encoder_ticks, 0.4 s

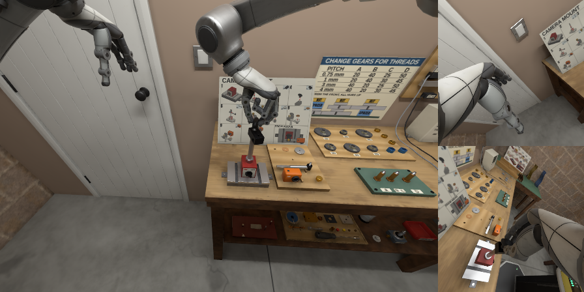R joints 130 34 -117 80 -56 105 -28, 553 -78 243, 0 0 -100, -20 -98 0, 12, tips 16 36 134, 26 65 135, 7 64 135, -11 47 60. L joints 75 68 -24 119 80 -110 58, 586 293 354, 0 0 -100, -100 0 0, 104, tips 9 10 133, 25 -112 135, 7 -113 135, -11 -113 131. Torso joints 646. Base. Camera 141 7 485, 77 4 -64, 5 -100 0
3529,2434,715,2953,1406,3247,1729,12,16,36,134,26,65,135,7,64,135,-11,47,60,2896,2826,1773,3400,2956,801,2713,104,9,10,133,25,-112,135,7,-113,135,-11,-113,131,646,0,0,2048

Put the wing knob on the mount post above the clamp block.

3527,2435,714,2956,1404,3244,1730,0,15,51,129,24,56,133,7,58,132,-11,46,60,2896,2826,1773,3400,2956,801,2713,104,9,10,133,25,-112,135,7,-113,135,-11,-113,131,646,0,0,2048
